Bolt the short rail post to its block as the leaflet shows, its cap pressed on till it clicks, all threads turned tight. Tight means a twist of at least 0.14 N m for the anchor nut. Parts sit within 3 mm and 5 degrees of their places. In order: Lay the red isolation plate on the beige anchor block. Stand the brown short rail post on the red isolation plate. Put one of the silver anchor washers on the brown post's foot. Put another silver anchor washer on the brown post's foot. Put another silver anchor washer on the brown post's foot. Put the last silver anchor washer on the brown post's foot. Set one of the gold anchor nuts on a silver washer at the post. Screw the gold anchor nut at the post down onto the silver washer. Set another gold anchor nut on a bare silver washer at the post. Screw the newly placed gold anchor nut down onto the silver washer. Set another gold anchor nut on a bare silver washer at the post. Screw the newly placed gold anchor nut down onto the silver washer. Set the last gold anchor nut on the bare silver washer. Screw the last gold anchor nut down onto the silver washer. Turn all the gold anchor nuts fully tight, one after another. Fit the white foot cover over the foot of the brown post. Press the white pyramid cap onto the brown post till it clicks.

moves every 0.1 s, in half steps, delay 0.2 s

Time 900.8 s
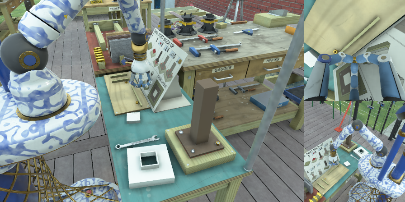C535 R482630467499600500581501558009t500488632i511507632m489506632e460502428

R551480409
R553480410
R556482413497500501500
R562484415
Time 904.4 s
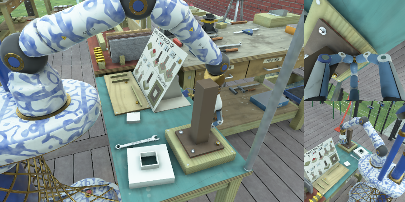C535 R544633398495600493586508551008t500488632i511506632m489505631e486520384

Rm504498498
hold
hold
R498502499492522497500
R498502499487548494500
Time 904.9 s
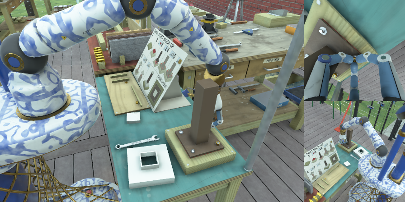C535 R544633398495600493586508551008t500489632i511506632m489505632e486519384

R498502499486568491500
R499502497491580491500
R499502497494586492500
R499502497497582491500
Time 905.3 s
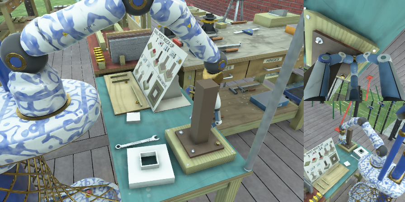C535 R544633398496599488598506517008t500489632i511506632m489506632e485519390

R499498497498552493500
R499496497499520497500
Ri495498496
hold
